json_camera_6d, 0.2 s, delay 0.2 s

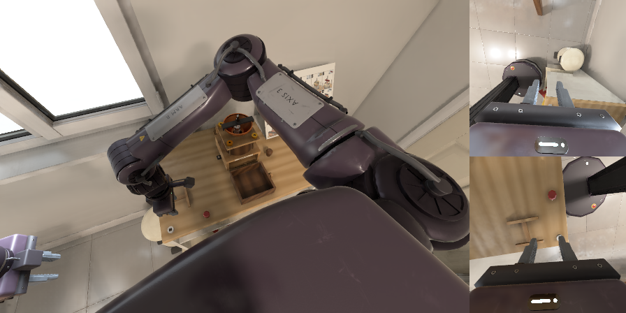R -209 166 581, 1 56 83, 27 79 -54, 44. L -453 274 419, -1 55 83, -39 -77 51, 35. Base. Head -33 56. Camera 714, 0 -56 -83
{"right": {"position": [-0.209, 0.166, 0.581], "rotation": [0.961, -0.231, 0.149, 0.275, 0.794, -0.542], "gripper": 0.044}, "left": {"position": [-0.453, 0.274, 0.419], "rotation": [-0.922, 0.319, -0.220, -0.388, -0.770, 0.508], "gripper": 0.035}, "base": [0.000, 0.000, 0.000], "head": [-0.572, 0.977]}

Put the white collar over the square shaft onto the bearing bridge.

{"right": {"position": [-0.244, 0.238, 0.598], "rotation": [0.965, -0.214, 0.150, 0.261, 0.801, -0.538], "gripper": 0.044}, "left": {"position": [-0.453, 0.274, 0.419], "rotation": [-0.922, 0.319, -0.220, -0.388, -0.769, 0.508], "gripper": 0.035}, "base": [0.000, 0.000, 0.000], "head": [-0.571, 0.977]}
